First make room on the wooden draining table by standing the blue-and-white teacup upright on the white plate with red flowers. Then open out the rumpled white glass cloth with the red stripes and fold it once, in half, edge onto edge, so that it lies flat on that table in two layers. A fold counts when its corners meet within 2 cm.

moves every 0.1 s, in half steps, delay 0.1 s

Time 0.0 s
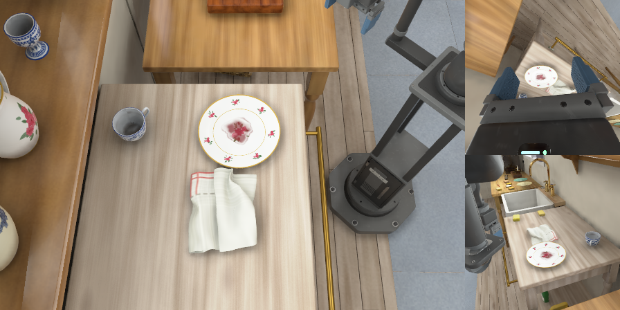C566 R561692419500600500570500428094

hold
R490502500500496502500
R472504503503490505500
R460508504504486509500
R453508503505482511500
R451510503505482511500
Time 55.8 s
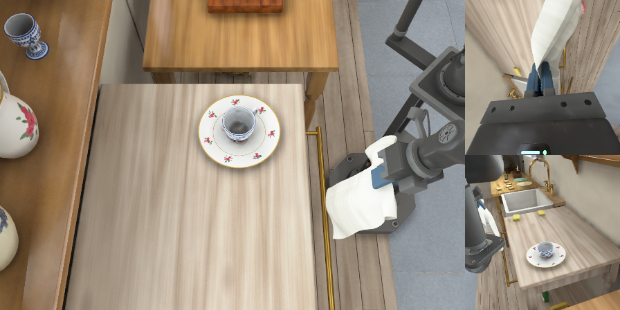C566 R565699323458591501591542498003

hold
hold
hold
hold
hold
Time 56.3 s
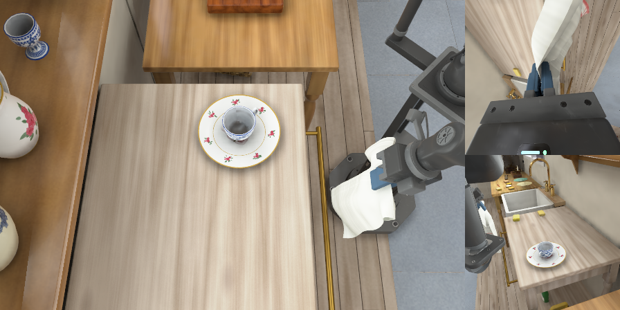C566 R565700323458591501591542498003

hold
hold
hold
hold
hold
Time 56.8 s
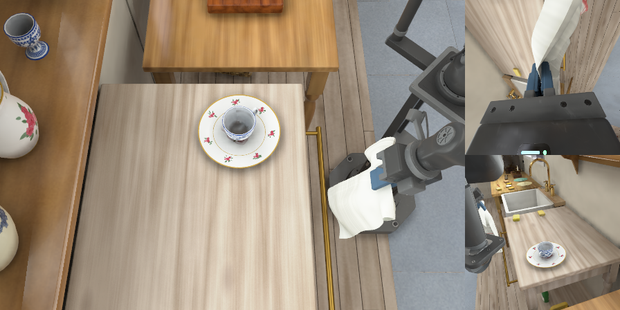C566 R565700323458591501591542498003

hold
hold
hold
hold
hold
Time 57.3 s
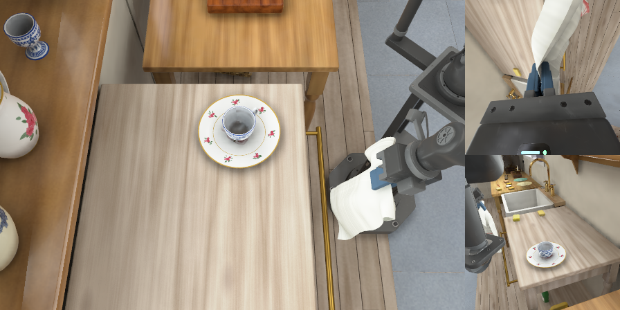C566 R565700323458591501591542498003

hold
hold
hold
hold
hold
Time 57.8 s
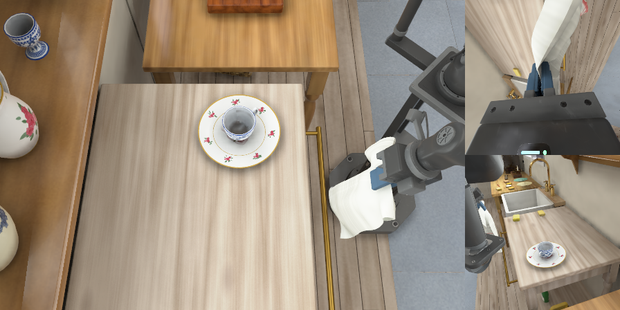C566 R565700323458591501591542498003

hold
hold
R494512501500488502500
R486522503499478502500
R481526505499474502500
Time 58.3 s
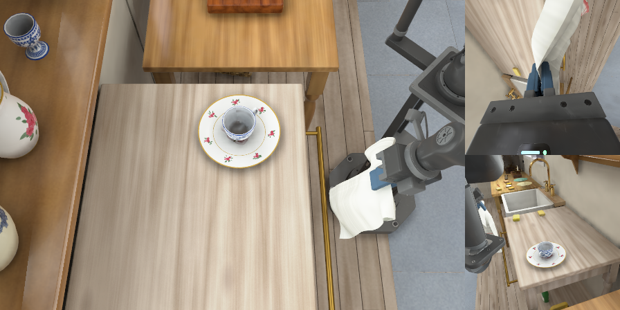C566 R565701323458591499591542501003

R480524503499474502500
R478522503500478502500
R478520503500482502500
R476518504499484504500
R474514502499488504500
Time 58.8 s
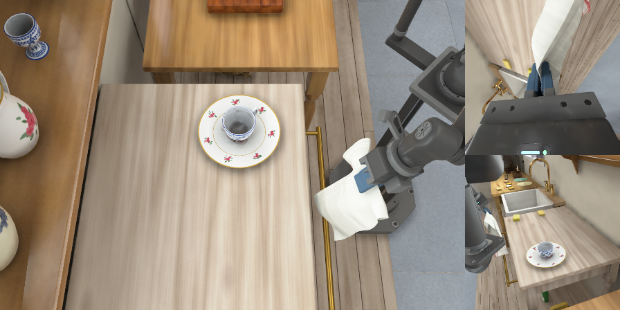C566 R559707324457590490588544520003

R469512501501492504500
R469510501500494502500
R467508502499494504500
R463506501497496505500
R463508499497496505500
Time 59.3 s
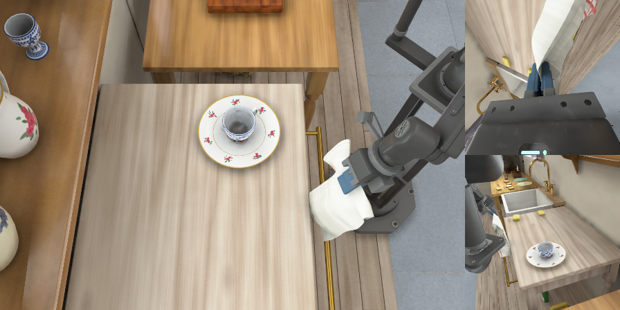C566 R552711324455588486584547527003

R461508499499496504500
R461506499499498504500
R461508499497498505500
R461508499498500507500
R461510501499500506500
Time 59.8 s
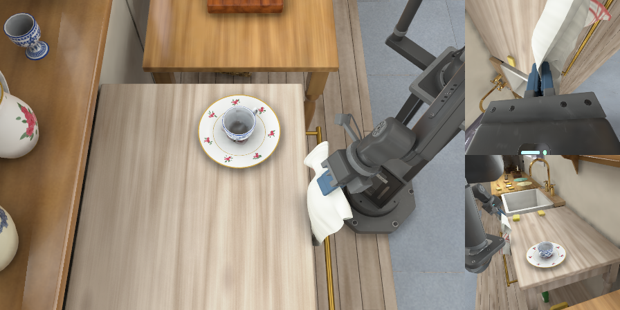C566 R541713324452586483582551528003

R461510499499502504500
R461512499499502504500
R461512499498502507500
R463514499498504507500
R463514499499504504500
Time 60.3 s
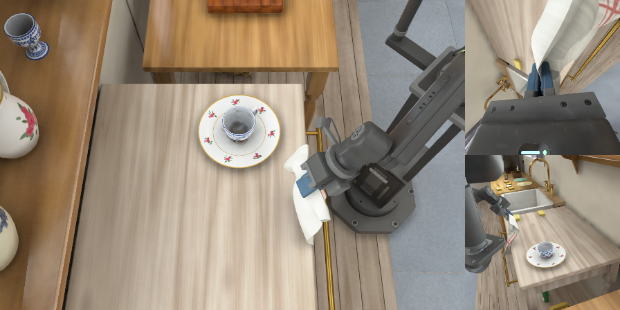C566 R531716324448584483579555526003

R461516499499504504500
R463516501498504507500
R465518500498504507500
R465518500499504504500
R465522500499506504500
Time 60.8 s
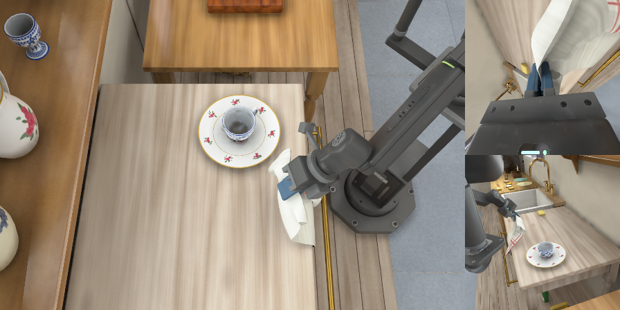C566 R520720324443581484578559522003

R467522500498506507500
R467522500498506507500
R467524502499508504500
R469526499499508504500
R471526499499508506500
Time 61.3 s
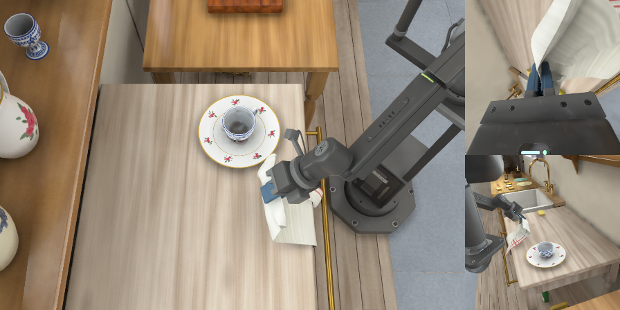C566 R512726324439578486576562517003

R471524499499508506500
R471526501499508504500
R469526501499506504500
R471526501499506504500
R471526499499508504500
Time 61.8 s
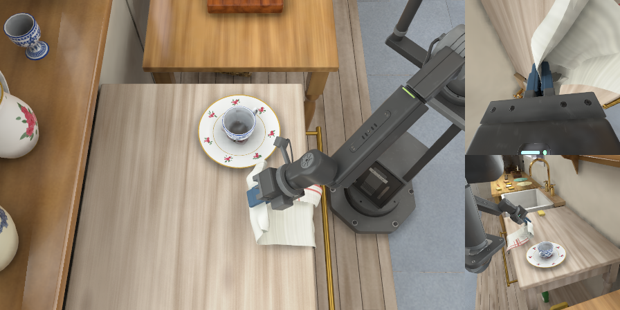C566 R504733324435575490575566512003

R471528499499508504500
R471528501499508504500
R473526500499506504500
R473526500501506504500
R474528502500508502500
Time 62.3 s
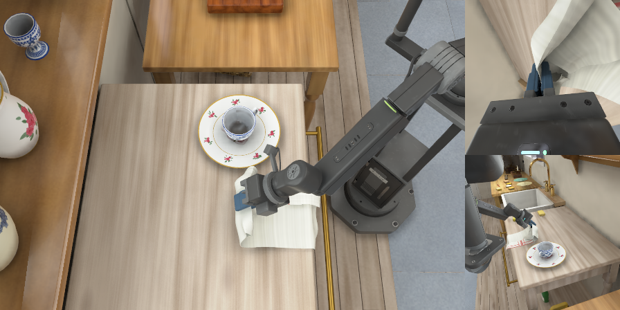C566 R497740324432573494573568506003

R478528501499508502500
R485518499
hold
hold
hold
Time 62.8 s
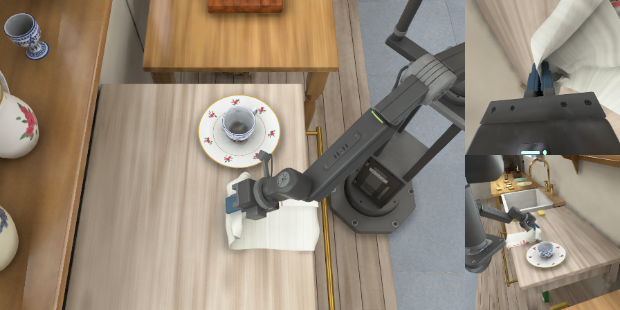C566 R492746324431572497572569503003

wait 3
R492506500
R484514502500500502500
R482518502
R482516500
R484514500500498502500
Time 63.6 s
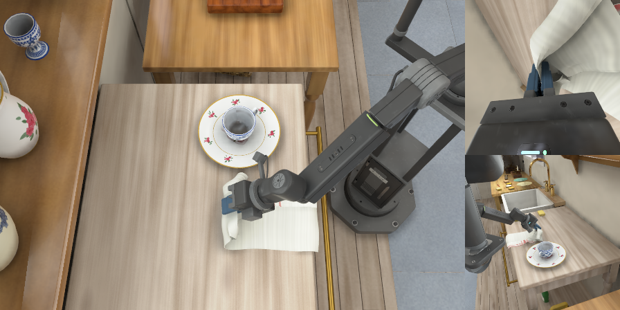C566 R489748324430571497571570503003

R484514500
R484514500
R486512501499498502500
R486510501
R488512501500498502500
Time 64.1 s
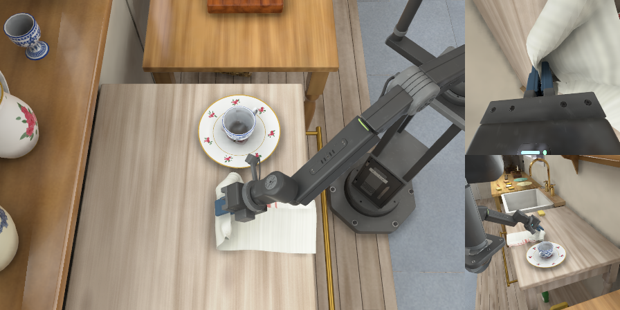C566 R485752324429570496570571504003

R487510499500498502500
R487508499500496500500
R490508500500496500500
R490506500500496502514
R494504499499498502511
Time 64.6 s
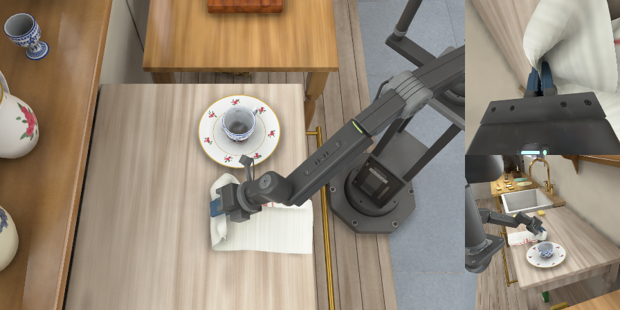C566 R482754324429570494570571506003

R496502501
hold
hold
hold
R500500500500500500516
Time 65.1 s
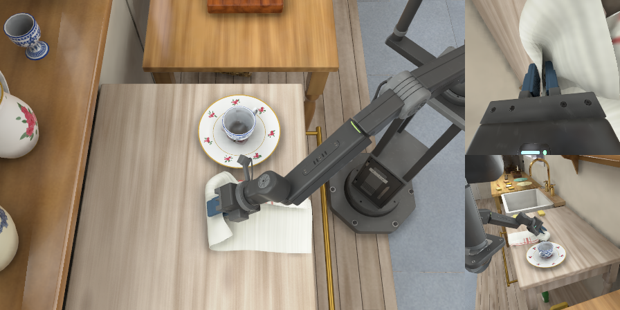C566 R481754324428569493569572506014

R498498499
R494496499
hold
hold
hold
hold
